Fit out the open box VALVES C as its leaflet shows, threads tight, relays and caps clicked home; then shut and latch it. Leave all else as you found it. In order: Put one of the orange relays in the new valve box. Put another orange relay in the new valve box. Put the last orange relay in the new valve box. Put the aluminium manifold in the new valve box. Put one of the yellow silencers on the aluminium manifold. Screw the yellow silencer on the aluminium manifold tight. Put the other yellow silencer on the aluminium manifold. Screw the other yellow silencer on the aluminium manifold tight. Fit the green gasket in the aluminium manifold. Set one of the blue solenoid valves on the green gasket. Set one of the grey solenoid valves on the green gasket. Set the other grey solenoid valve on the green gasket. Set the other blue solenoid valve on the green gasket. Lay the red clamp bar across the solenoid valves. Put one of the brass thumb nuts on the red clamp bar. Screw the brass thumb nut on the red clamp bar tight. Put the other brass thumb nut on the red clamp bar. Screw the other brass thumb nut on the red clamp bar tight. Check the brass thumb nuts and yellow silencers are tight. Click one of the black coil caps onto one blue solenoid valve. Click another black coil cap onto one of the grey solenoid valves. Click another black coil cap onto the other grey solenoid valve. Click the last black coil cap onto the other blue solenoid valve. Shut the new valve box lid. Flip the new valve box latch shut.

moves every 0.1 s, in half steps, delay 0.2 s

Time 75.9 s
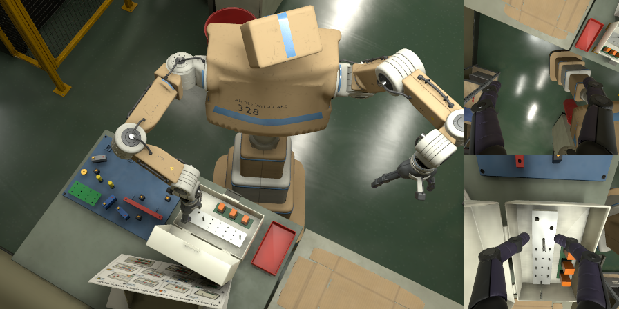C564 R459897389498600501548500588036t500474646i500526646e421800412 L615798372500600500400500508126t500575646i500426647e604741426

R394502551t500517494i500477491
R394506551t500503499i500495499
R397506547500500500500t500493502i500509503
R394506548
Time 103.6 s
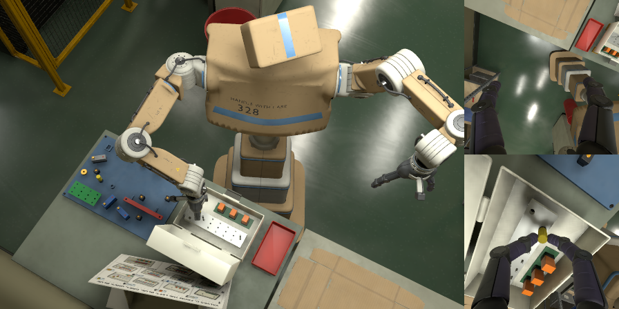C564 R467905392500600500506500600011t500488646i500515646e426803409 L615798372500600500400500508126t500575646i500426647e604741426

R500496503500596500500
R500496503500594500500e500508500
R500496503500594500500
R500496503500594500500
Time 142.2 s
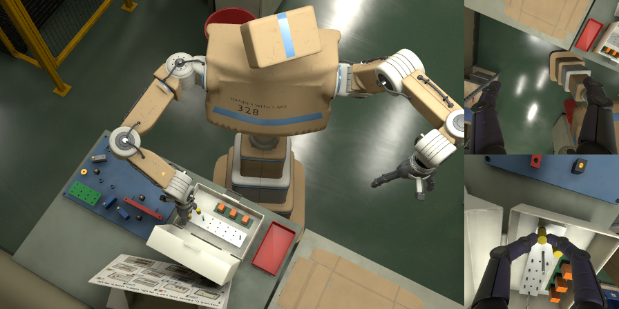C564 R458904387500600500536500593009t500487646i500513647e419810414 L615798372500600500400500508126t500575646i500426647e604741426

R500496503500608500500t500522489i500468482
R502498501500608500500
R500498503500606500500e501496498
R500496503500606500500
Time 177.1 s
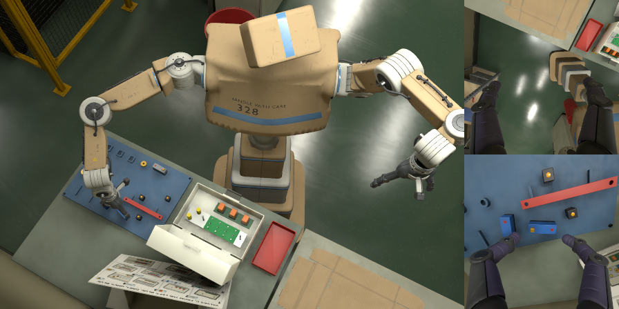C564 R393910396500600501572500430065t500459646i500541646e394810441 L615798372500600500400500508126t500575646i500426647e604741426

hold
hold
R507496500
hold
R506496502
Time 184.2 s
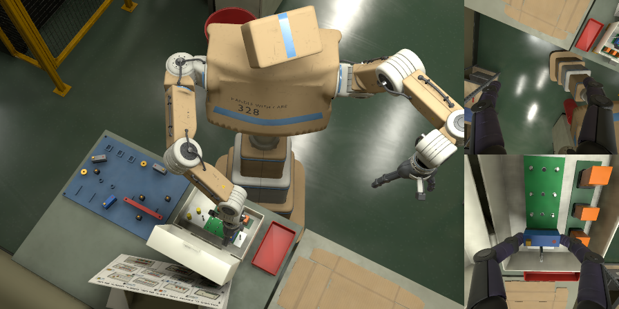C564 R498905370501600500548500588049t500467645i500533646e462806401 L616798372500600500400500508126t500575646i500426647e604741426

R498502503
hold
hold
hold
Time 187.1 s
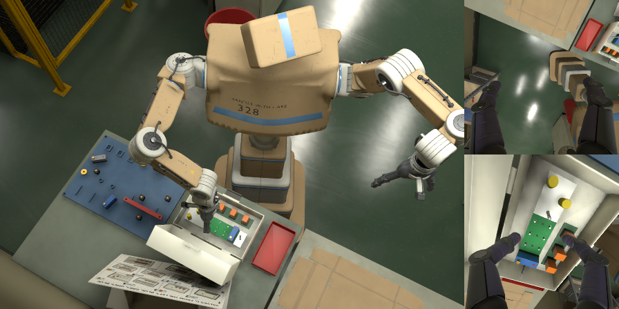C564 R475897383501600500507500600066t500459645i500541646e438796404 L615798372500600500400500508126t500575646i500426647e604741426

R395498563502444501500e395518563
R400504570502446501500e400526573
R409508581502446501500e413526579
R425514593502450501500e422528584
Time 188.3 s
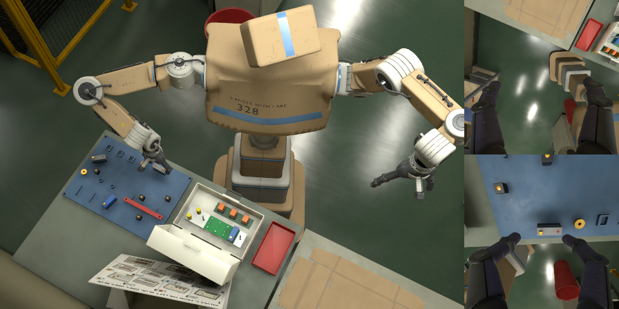C564 R427907438500600500416500553066t500459645i500541646e388809460 L615798372500600500400500508126t500575646i500426647e604741426

R501504506500498500500
hold
hold
hold
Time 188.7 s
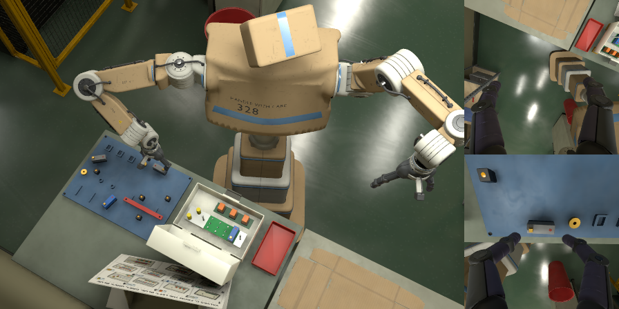C564 R425910441500600500413500550066t500459645i500541646e387810465 L615798372500600500400500508126t500575646i500426647e604741426

hold
hold
R506498499
hold
R504496501
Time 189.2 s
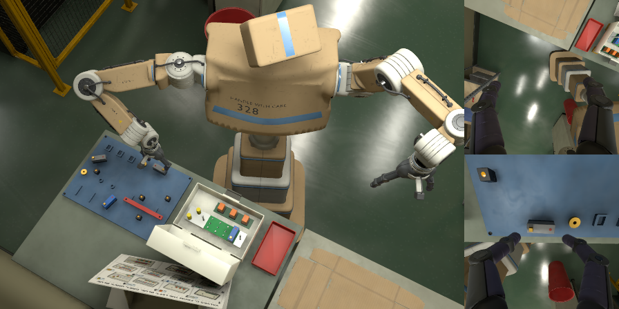C564 R425910441500600500413500550066t500459645i500541646e387810466 L615798372500600500400500508126t500575646i500426647e604741426

hold
hold
R500514503
R500530503499500502500
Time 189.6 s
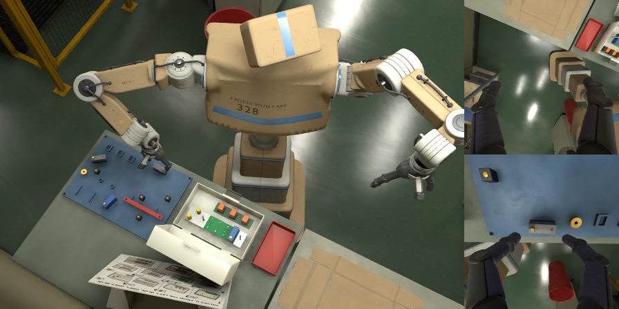C564 R426910441500600500413500550066t500459645i500541646e387810465 L615798372500600500400500508126t500575646i500426647e604741426

R500534503
R502532501t500506500i500494500
R502528501t500503500i500495500
R500524503t500514499i500480497
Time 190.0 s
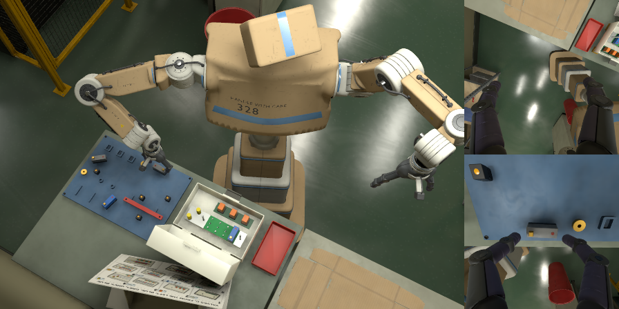C564 R426915441500600500413500550066t500459645i500541646e388812462 L615798372500600500400500508126t500575646i500426647e604741426

R500512503t500504500i500495500
Rt500500501i500500501
Rt500512498i500483497
Rt500525493i500464488
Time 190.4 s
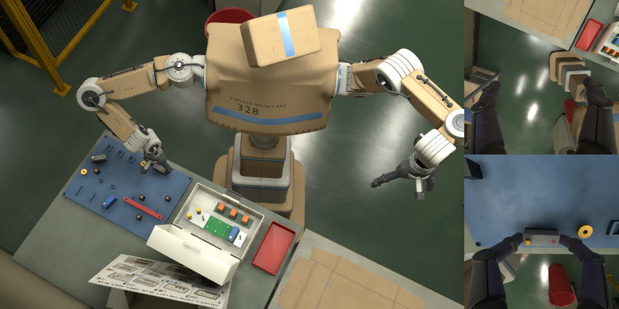C564 R426921441500600500413500550052t500465646i500533646e388814460 L615798372500600500400500508126t500575646i500426647e604741426

Rt500534488i500453479
Rt500532489i500456480
Ri500457481
Rt500529491i500459483
R503492500500502500500t500527492i500461485
R505470494500504500500i500462485
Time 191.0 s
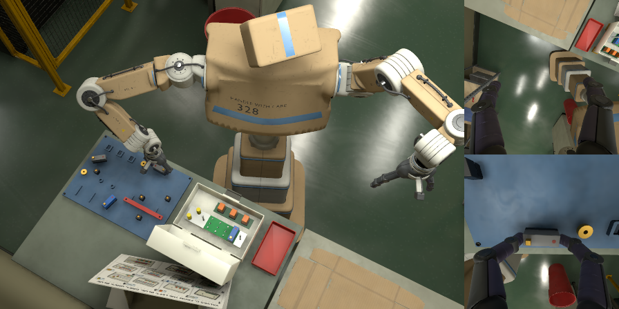C564 R426921441500600500413500550049t500467645i500532646e388814460 L615798372500600500400500508126t500575646i500426647e604741426

R512448481500510500500t500526492i500463486
R525438451500522500500
R537436421502532501500
R543438407502538501500
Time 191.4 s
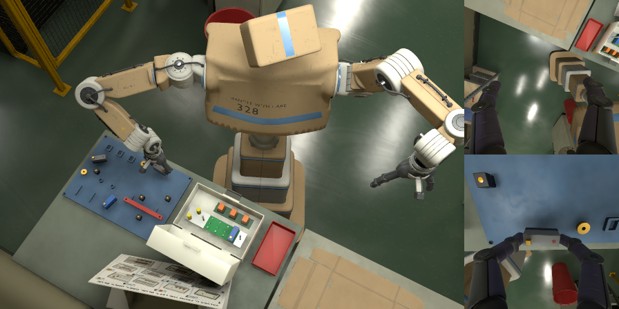C564 R427913437500600500417500555049t500466646i500532646e388812460 L615798372500600500400500508126t500575646i500426647e604741426

R545440404502542501500
R545442407502542501500
R548442406500542500500e548460413
R559452412500546500500e559454415
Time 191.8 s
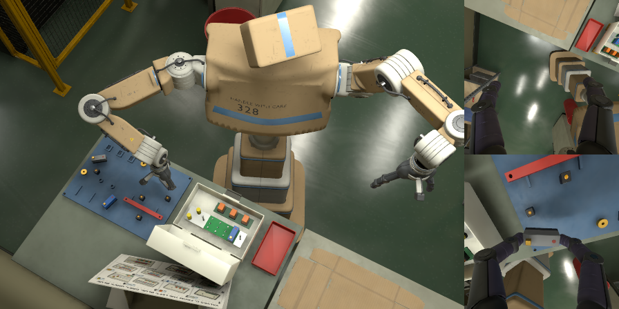C564 R436900416500600500436500577049t500466645i500532646e394808442 L615798371500600500400500508126t500575646i500426647e604741426

R574462415500552500500e577458411
R587476428499554502500e583474417
R601486436499558502500e595492421
R606494442500560500500e604488428
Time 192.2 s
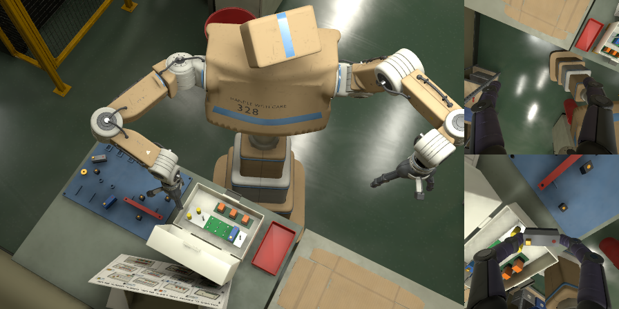C564 R450892397500600501468499595049t500466645i500532646e407799423 L615798372500600500400500508126t500575646i500426647e604741426

R607498445498560499500e605494441
R605498447497560500500e606508452
R601502449498558499500e606506462
R589518455498550499500e600516473
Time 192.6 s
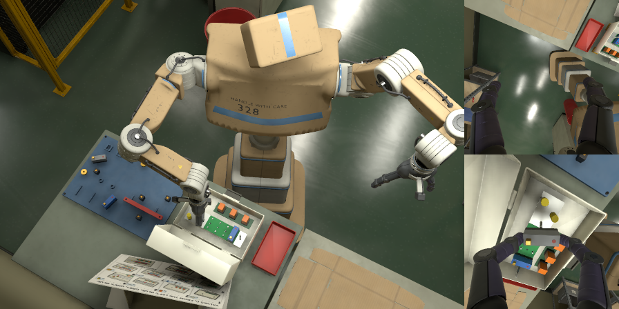C564 R473891384499600501513499599049t500466645i500532646e429797408 L615798372500600500400500508126t500575646i500426647e603740426

R569536465497538500500e588534483
R536542482497522500500e552536491
R508536496
R496522502
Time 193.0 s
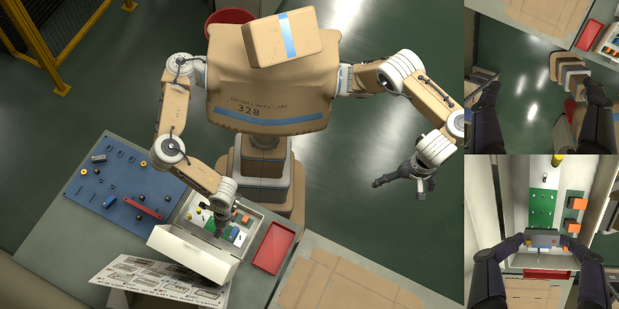C564 R492897374499600501546499589049t500466645i500532646e451801401 L616798372500600500400500508126t500575646i500426647e604741426

hold
R498498503498500499500
hold
R498498503
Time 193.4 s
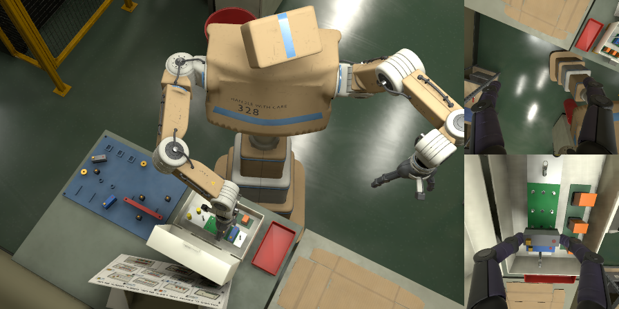C564 R492901374499600500547500588049t500466645i500532646e454805401 L615798372500600500400500508126t500575646i500426647e604741427

R498502503
R498508503
R498510503
R498510503
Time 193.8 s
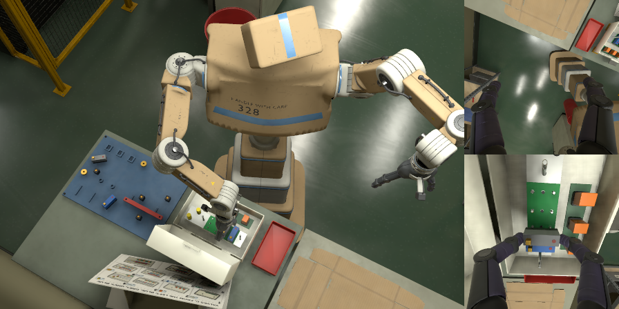C564 R492902374500600500547500588049t500466645i500532646e453805401 L616798372500600500400500508126t500575646i500426647e604741426

hold
hold
hold
R498498503501502498500
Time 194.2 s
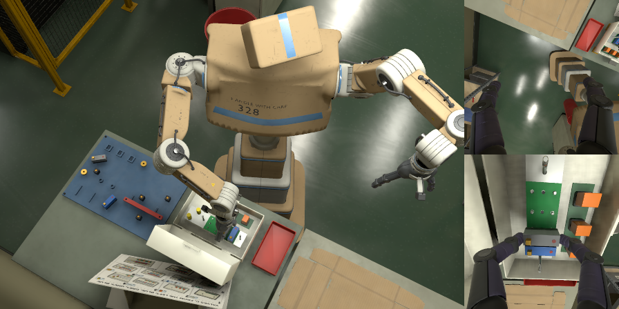C564 R492904374500600500547500588049t500466645i500532646e454807401 L616798372500600500400500508126t500575646i500426647e604741426

hold
R496496505
R495496504498500499500
R496502502
R498506503
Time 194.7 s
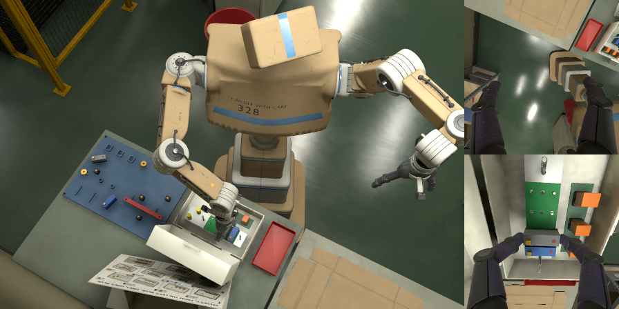C564 R492904374500600501548499588049t500466645i500532646e453807401 L616798372500600500400500508126t500575646i500426647e604741426

R499504504
R499502504
R498504503
R498504503
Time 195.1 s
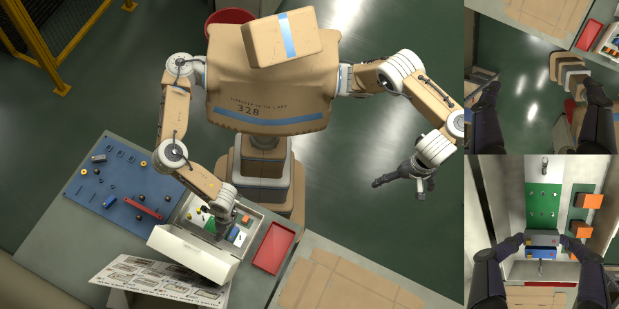C564 R491905374501600500548500588049t500466645i500532646e453808401 L616798372500600500400500508126t500575646i500426647e604741426

R499504502
R499502502
R499500504
hold
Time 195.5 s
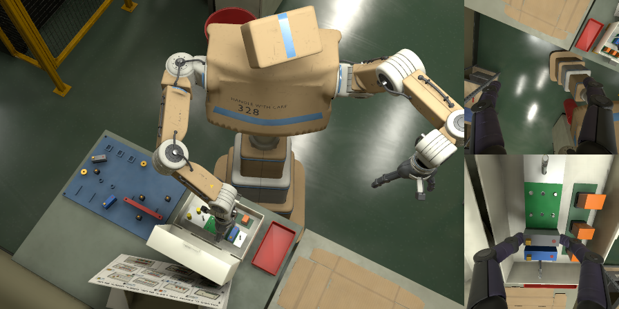C564 R491907374501600500548500588049t500466645i500532646e453809401 L616798372500600500400500508126t500575646i500426647e604741426

hold
Rt500519495i500472491
Rt500507499i500490498
Rt500499500i500501500
Rt500497500i500503500
Rt500495500i500505500
Rt500494500i500507500
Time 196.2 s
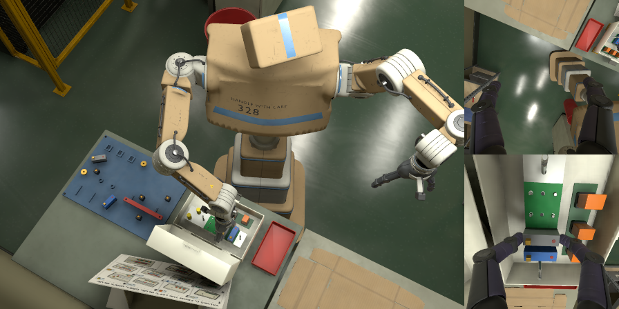C564 R491907374501600500548500588053t500464646i500534646e453809401 L616798372500600500400500508126t500575646i500426647e604741426

Ri500505500
Rt500499500
hold
hold
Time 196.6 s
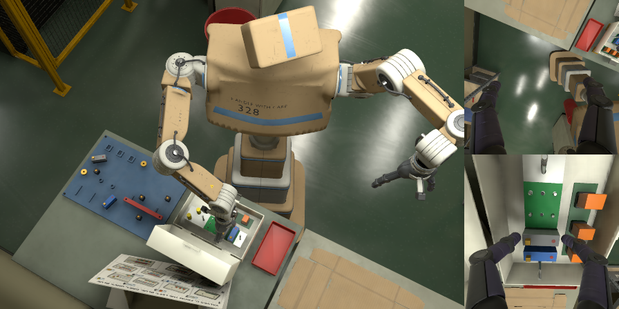C564 R492907374501600500548500588064t500459646i500540646e453809401 L616798372500600500400500508126t500575646i500426647e604741426

R498494503
R495468504500502500500
R484446511500504500500t500499500i500501500
R450452533500510500500
R413468555500518500500
R395484566500522500500
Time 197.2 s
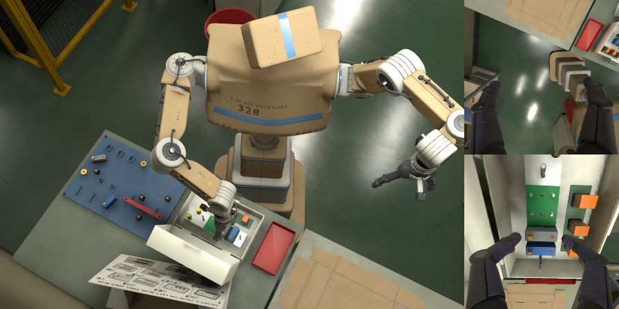C564 R490901375501600500549500587064t500459646i500540646e450805402 L616798372500600500400500508126t500575646i500426647e604741426

R394494568503522500500e396492542
R394498568503522500500e403492552
R397500567502522501500
R397500567502522501500
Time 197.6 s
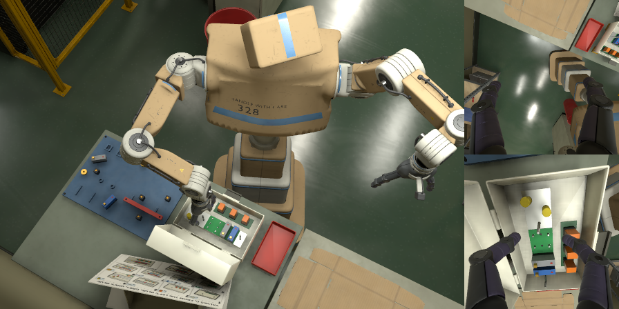C564 R469897388501600499562500579065t500459646i500540646e427802409 L615798372500600500400500508126t500575646i500426647e604741426

R398500566503522500500
R394504568503522500500
R397506567502522501500
R399508564499522502500
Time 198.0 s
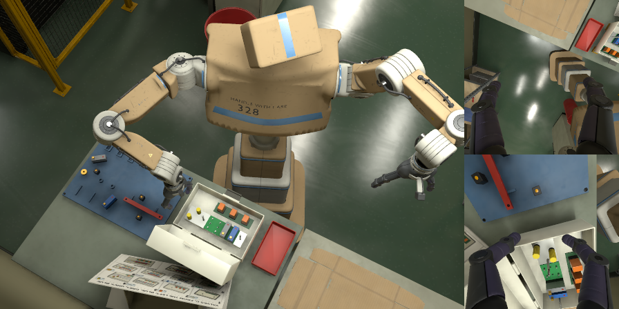C564 R446897402501600499574500567065t500459646i500540646e405802425 L615798372500600500400500508126t500575646i500426647e604741426

R399510567500522500500
R397510567502522501500
R397510567502522501500
R397510567502522501500
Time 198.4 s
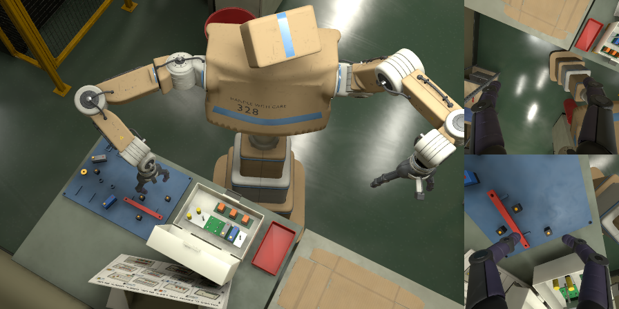C564 R424900416501600499584499554065t500459646i500540646e390804450 L615798372500600500400500508126t500575646i500426647e604741426

R401510565499522502500
R401508565499522502500
R398508566500522503500e509512574
R398510566500522503500
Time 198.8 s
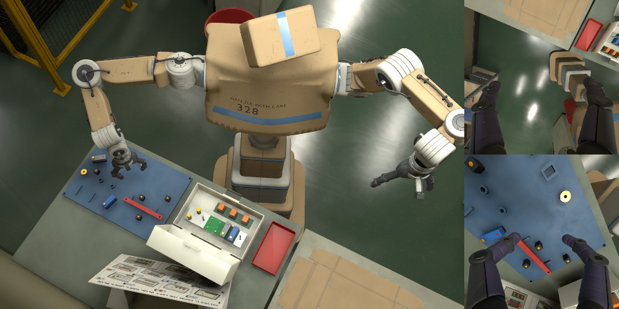C564 R401903430501600500592499539065t500459646i500540646e386807475 L615798372500600500400500508126t500575646i500426647e604741426

R403510562500520503500
R406510562500520503500
R415510556500518503500
R444516538500512503500
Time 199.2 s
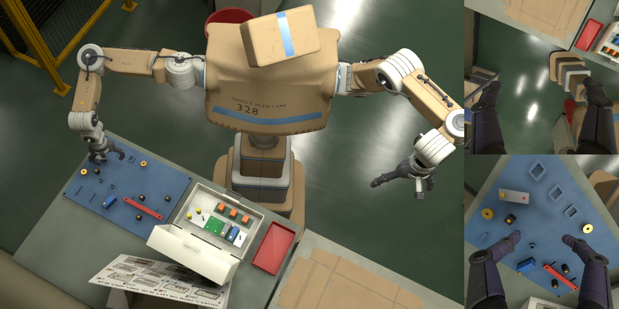C564 R378905444501600500597499523066t500459646i500541646e388809490 L615798372500600500400500508126t500575646i500426647e605741426

R469518522500508503500
R490510507
hold
hold
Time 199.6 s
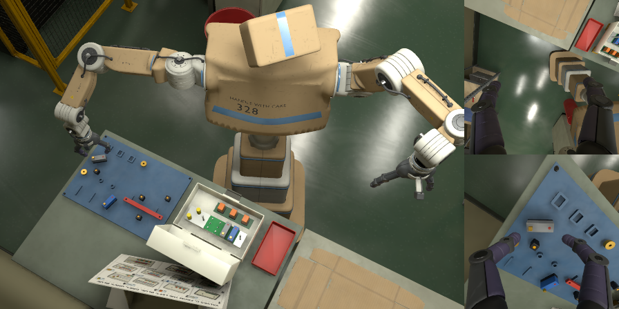C564 R364909453501600500599499513066t500459646i500541646e388808490 L615798372500600500400500508126t500575646i500426647e605741426

hold
R502514501500498500500
R502530501500496500500
R502532501
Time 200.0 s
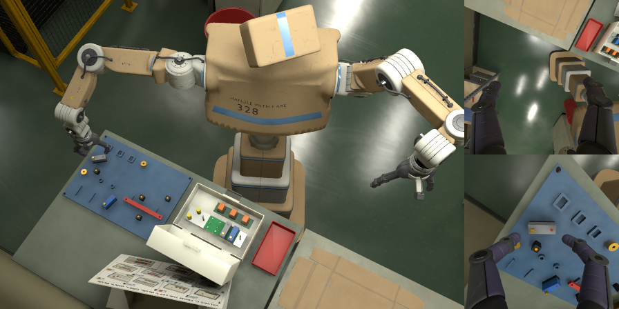C564 R363910453500600500599500513066t500459646i500541646e388808490 L615798372500600500400500508126t500575646i500426647e605741426

R503530502t500506500i500494500
R503526502t500503500i500495500e496496472
R503522502t500514498i500480497
R503512502t500505500i500495500
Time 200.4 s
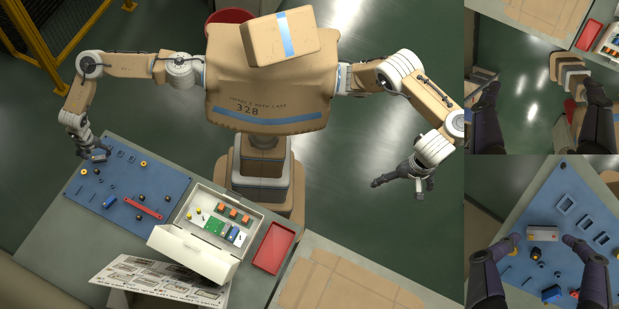C564 R363917453501600500599499515064t500459646i500540646e387809485 L615798372500600500400500508126t500575646i500426647e605741426

Rt500499501i500500501
Rt500512498i500482496
Rt500525493i500464488
Rt500534488i500453479
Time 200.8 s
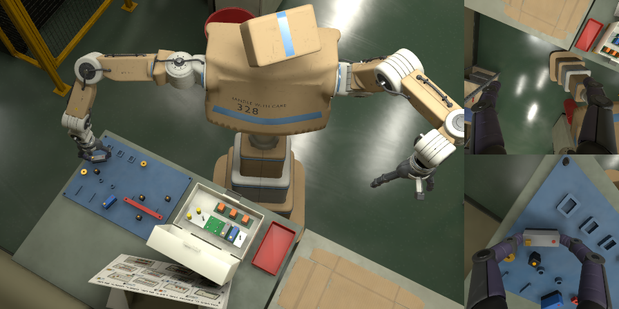C564 R363921453500600500599500515054t500464646i500534646e387808481 L615798372500600500400500508126t500575646i500426647e604741426

Rt500532489i500456480
Ri500457481
Rt500530490i500459483
Rt500528491i500460484
Ri500461485
R507484498500498500500t500527492i500462485
R516460492500496500500i500462486e500486523
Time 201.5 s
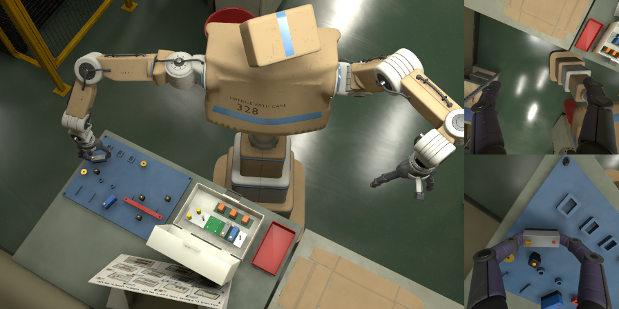C564 R364921453500600500599500515049t500466645i500532646e387808481 L615798372500600500400500508126t500575646i500426647e604741426

R541450479500492500500t500526492i500463486
R573454460500486500500
R593460443500480500500
R601464439500478500500
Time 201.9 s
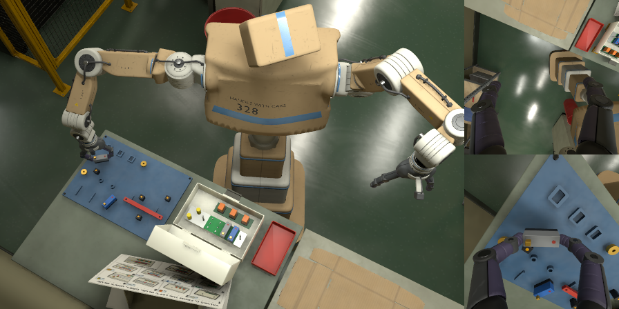C564 R370914449500600500598500519049t500466645i500532646e387806486 L615798372500600500400500508126t500575646i500426647e604741426

R603466437500478497500
R601468439500478497500
R600470440501478498500
R602468441501478498500
